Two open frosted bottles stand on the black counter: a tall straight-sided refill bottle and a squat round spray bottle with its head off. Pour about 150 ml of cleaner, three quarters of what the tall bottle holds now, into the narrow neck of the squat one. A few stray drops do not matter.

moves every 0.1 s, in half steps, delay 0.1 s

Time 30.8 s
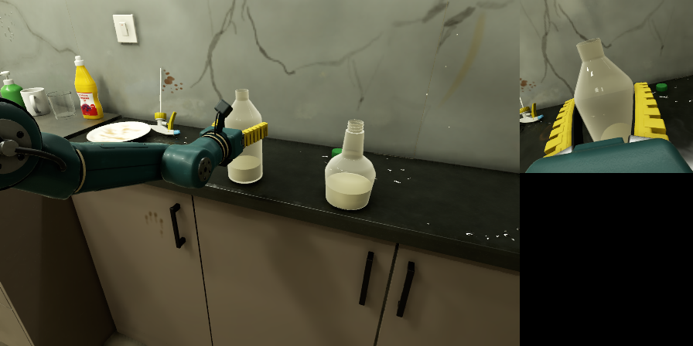C528 R491562433538501593593500462079e431528325

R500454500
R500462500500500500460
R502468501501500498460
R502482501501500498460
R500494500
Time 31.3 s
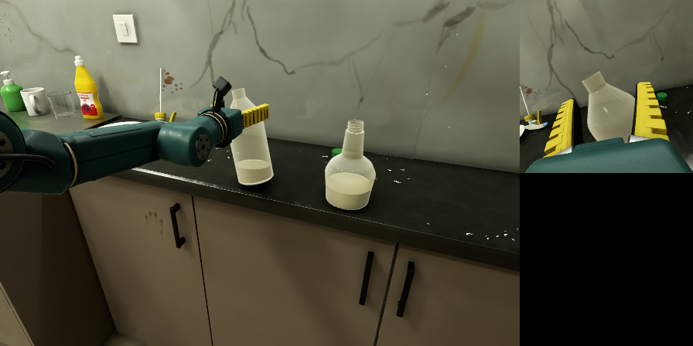C528 R491552433538500593593500462086e429528321

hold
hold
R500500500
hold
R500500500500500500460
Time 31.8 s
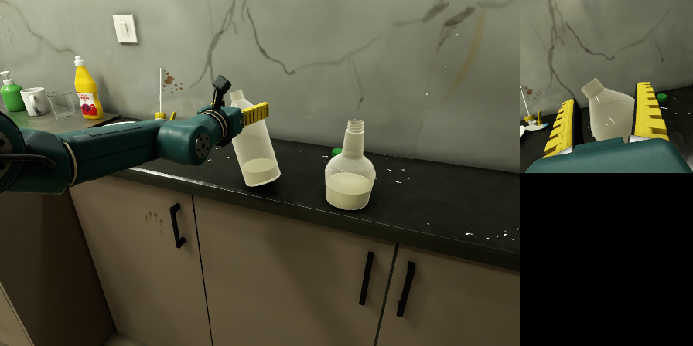C528 R491551433538500593593500462079e429528321

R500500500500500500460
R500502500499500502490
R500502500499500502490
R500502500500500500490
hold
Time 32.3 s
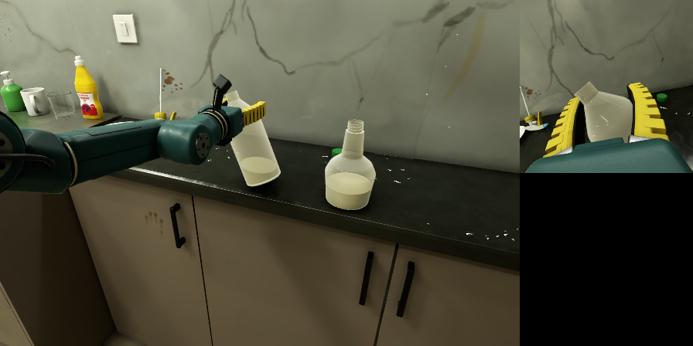C528 R491551433538500593593500462068e429528321

hold
R504500493502500504500
R512500488505502507500
R520500482509506512500
R528500477513508517500
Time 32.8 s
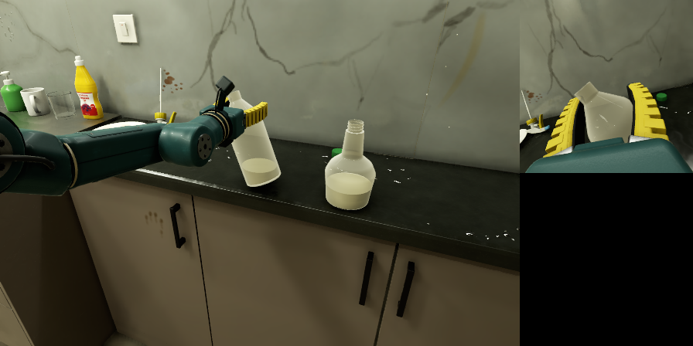C528 R493551432539498592592505462068e429528320

R533502471514508520500
R536504470516508521500
R534506469517508519500
R532506470517510519500
R529508470515508518500
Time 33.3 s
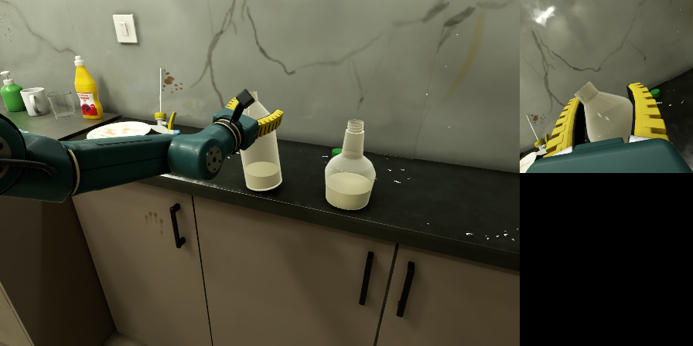C528 R501551424545491589586528458068e429528320

R524510475513506514500
R516508481508504510500
R510506487504504505500
R504504493501502503500
R500504496499500502520
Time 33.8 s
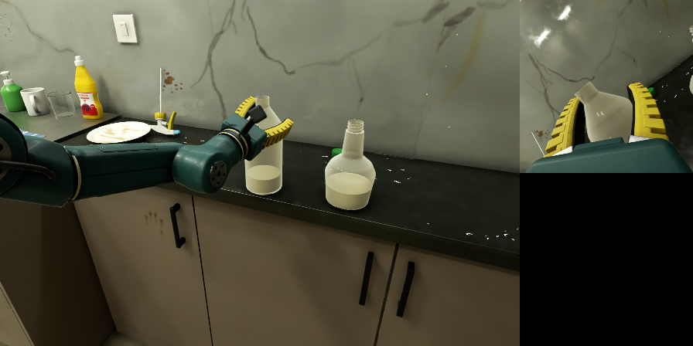C528 R506552419550488585581541458068e430528320

R499504497
hold
hold
hold
hold
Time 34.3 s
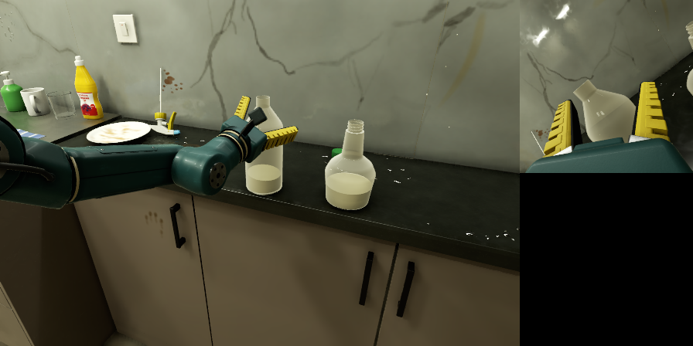C528 R506553419550489586581542458092e430528320

hold
R495500497494500494500
R488504493486500487500
R482510492481500482500
R483514493478500478500
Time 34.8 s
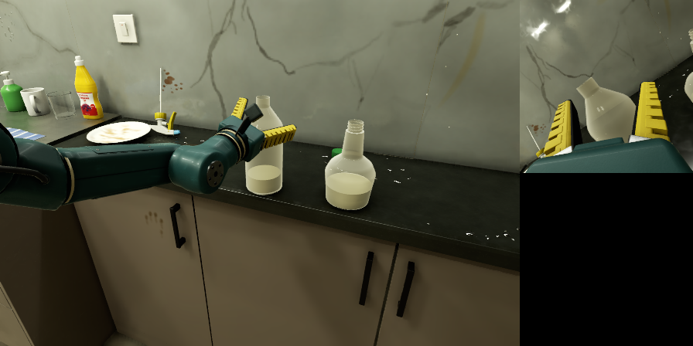C528 R505553418550490586583536456092e429528318

R486516492477500475500
R490522494476500477500
R492524498478500478500
R496526502482500480500
R500528507488500488500
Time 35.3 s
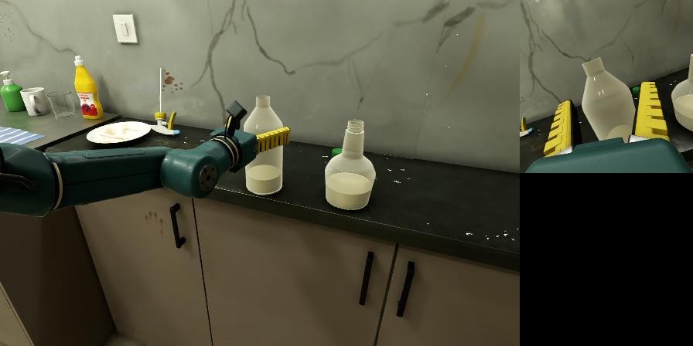C528 R501558417549498587587507452092e427528315

R504526514
R505516515
R506506510
R504502505
hold
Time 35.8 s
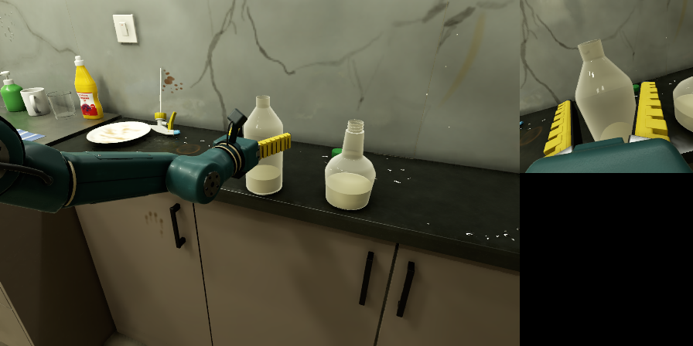C528 R502563419549500587587500451092e429528320

hold
R500500500500500500460
R500500500500500500460
R500500500500500500460
R500500500500500500460
R500502500500500500490
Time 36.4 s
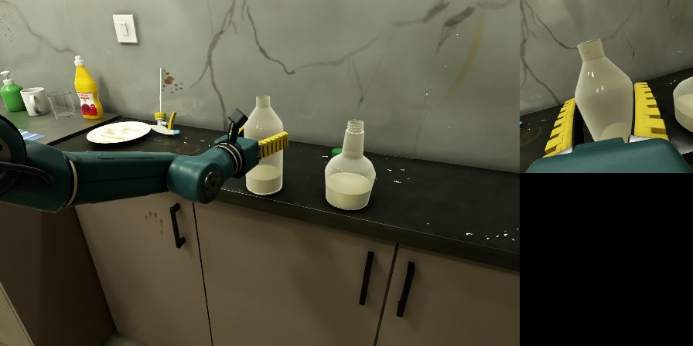C528 R502563420549500587587500451079e430528320

R500502500500500500490
R500500500500500500490
hold
hold
hold
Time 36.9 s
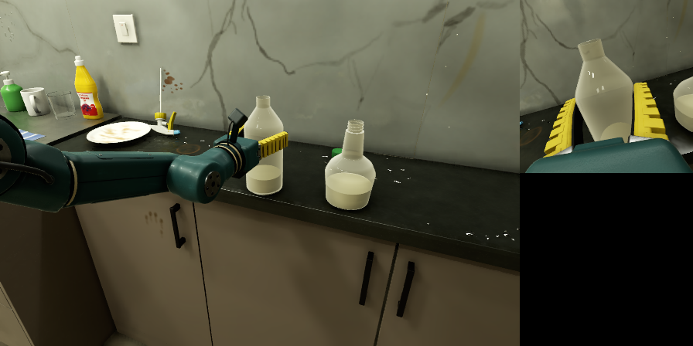C528 R502563420549500587587500451078e430528320

hold
R500486500
R500470500
R502454501
R502450501
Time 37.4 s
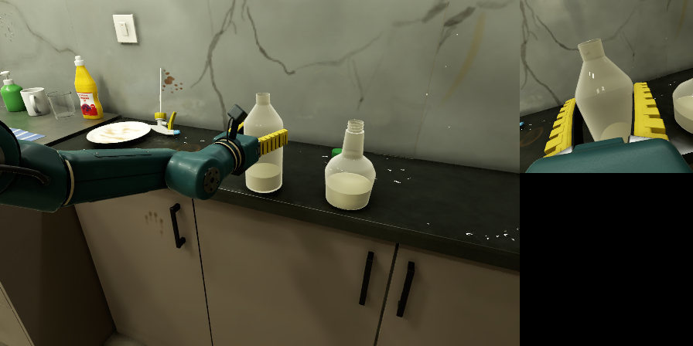C528 R502561419549501587587500451078e429528319

R502456501
R502468501
R502482501
hold
hold
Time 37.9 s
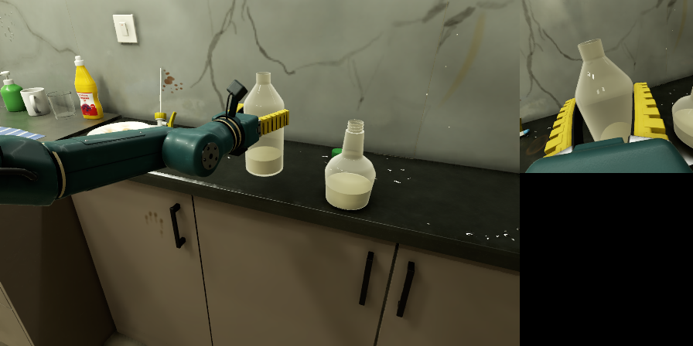C528 R502551420549500587587500451078e427528316

hold
R504496500503500506500
R509492501507502511500
R518486501512504519500
R525482501515504525500
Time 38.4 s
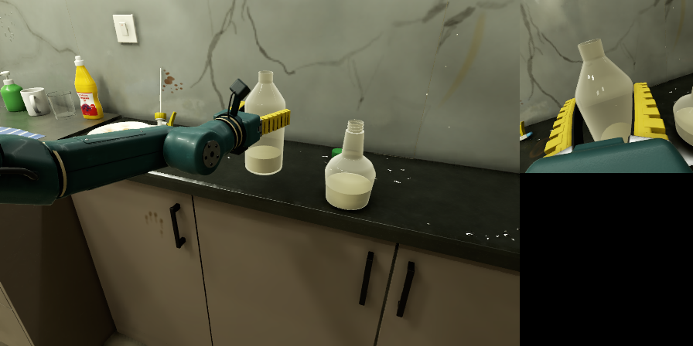C528 R503550420549500587587505451078e427528316

R530478501516506528500
R530480501517506531500
R529482503519504532500
R529484503520504530500
R530488501520506530500
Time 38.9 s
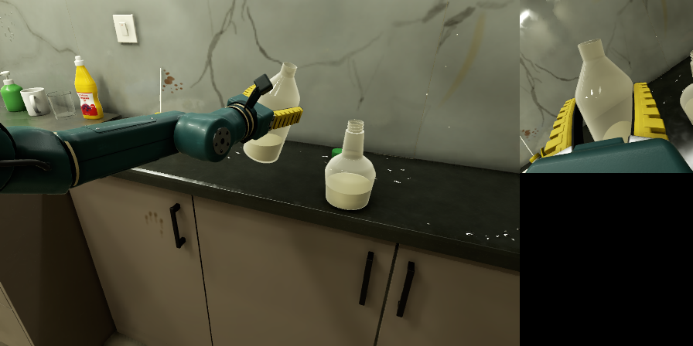C528 R510546420553501585580533450078e429528319

R530490501521506531500
R528490500521504531500
R528492500520504530500
R528494500520504530500
R525494501521504531500
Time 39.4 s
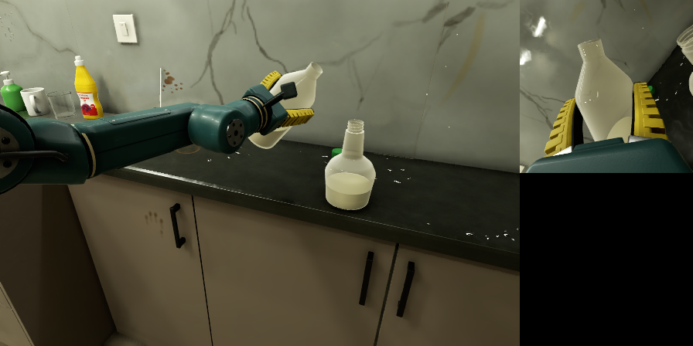C528 R518543421557500582562566458078e432527322

R523496500521504531500
R524496498522504529500
R524498498522504529500
R523500497522504529500
R521502496521504528500
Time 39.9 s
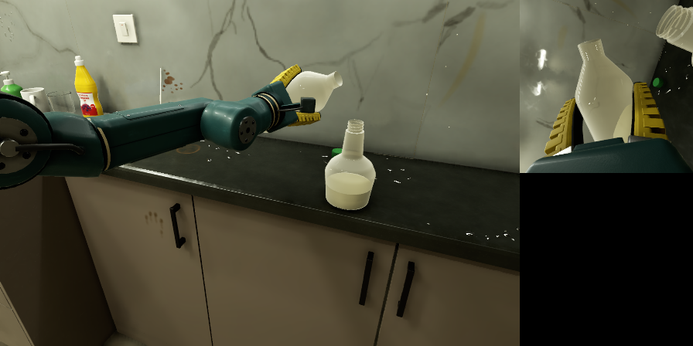C528 R524542421560500580538588472078e435526326

R519504495519504527500
R517502494520502525500
R515504495517502522500
R510506494515502518500
R509502496513502514500
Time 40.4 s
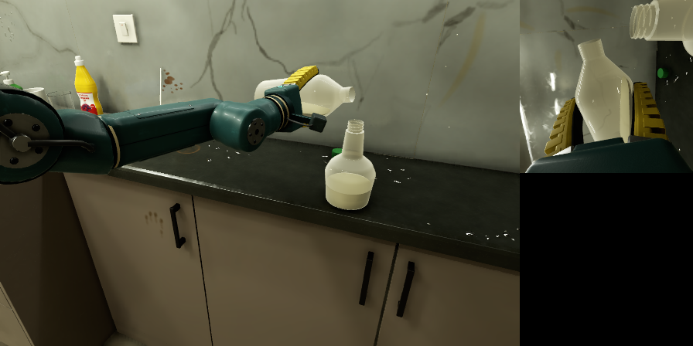C528 R529543419562500578514598488078e437526327

R507500495508502510500
R505500496505500507500
R503502499502500504500
hold
hold
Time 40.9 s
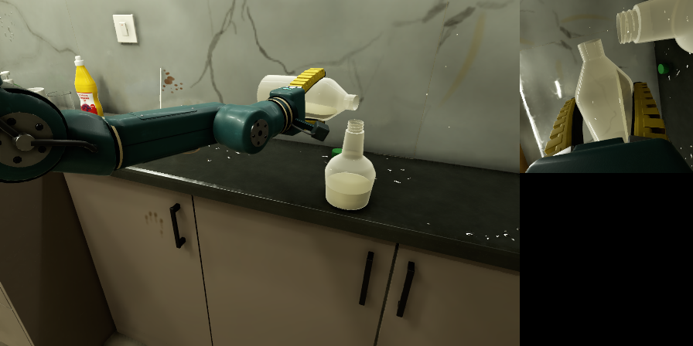C528 R531544418563500578505600495078e438526328

hold
R500498500
hold
hold
hold
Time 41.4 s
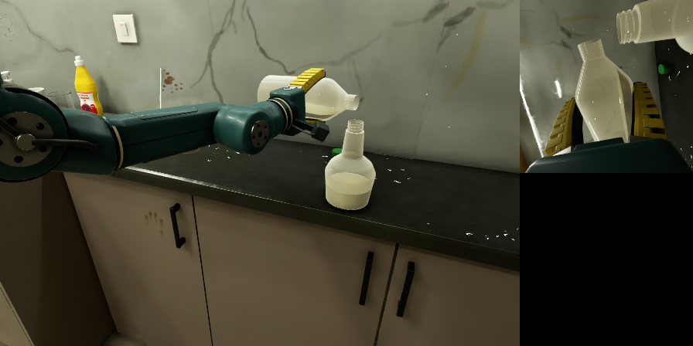C528 R531544419563500578505600495078e438526328

hold
hold
hold
hold
R500500500502500501500
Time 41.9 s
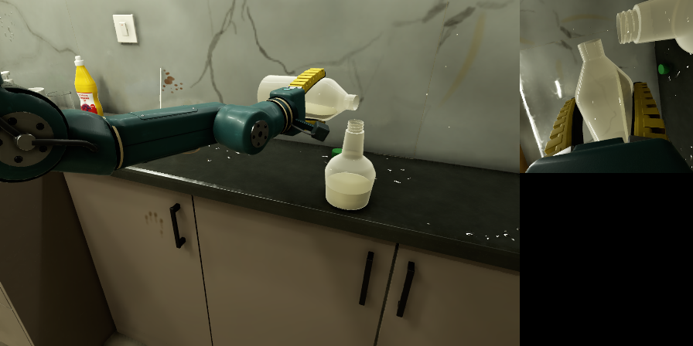C528 R531544419563500578506600495078e438526328

hold
R499502502
R499504502502500504500
R500506500504500505500
R498506499504500505500
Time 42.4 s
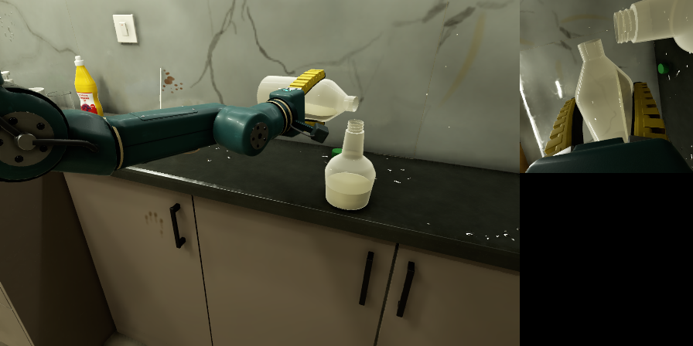C528 R530544419563500578504600496078e438526328

R498506499504500505500
R500504500504500505500
R500502500506500506500
R500500500507500508500
R501498498505500507500
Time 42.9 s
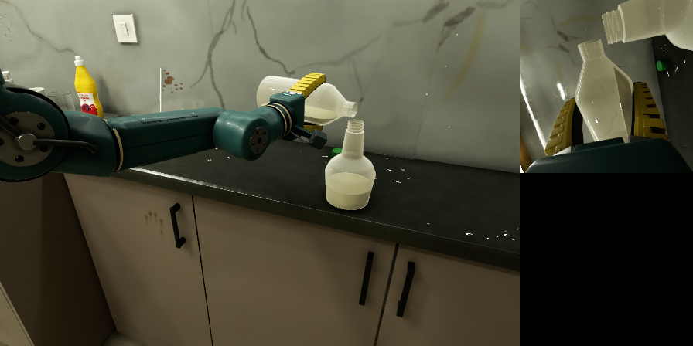C528 R530546418563500578500600500078e438526328

R501494498506500506500
R501494498506500506500
R502494501506500506500
R502494501506500506500
R502494501504500505500
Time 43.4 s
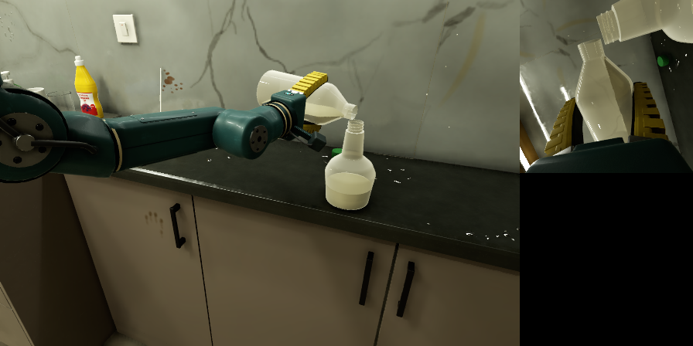C528 R530545418563500578494600505078e438526328

R501496498502500504500
R501496498502500504500
hold
R500498500502500501500
R502498501
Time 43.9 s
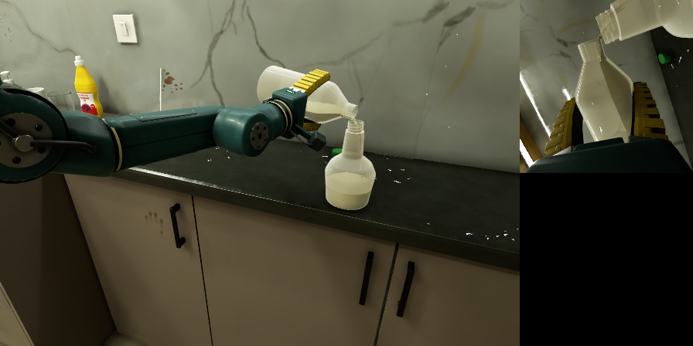C528 R531544418563500578490599508078e437526328

hold
R500498500501500503500
hold
hold
hold
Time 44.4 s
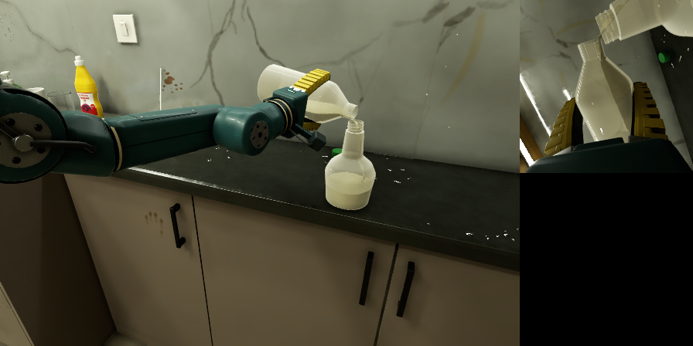C528 R531544418563500578489599508078e437526328

hold
R502498501502500501500
hold
hold
R500498500
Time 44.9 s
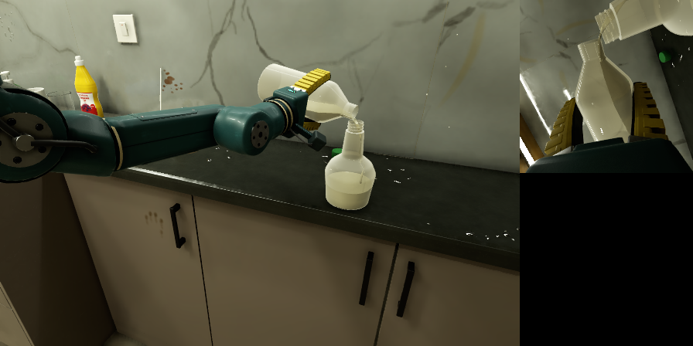C528 R531544418563500578489599509078e438526328

R500498500502500501500
hold
R500498500
hold
R500498500502500501500
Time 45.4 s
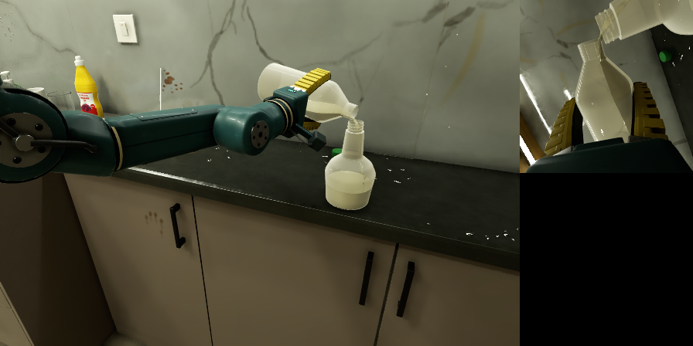C528 R531544418563500578488599510078e437526328

R500498500
hold
hold
R500498500501500503500
hold
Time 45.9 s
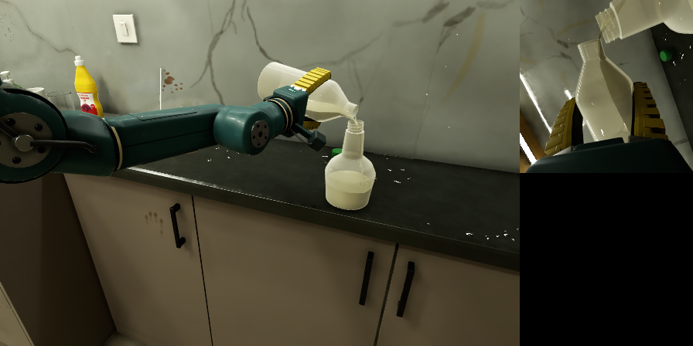C528 R531543418563500578488599510078e437526328

hold
R501500498
hold
R500500500502500501500
hold
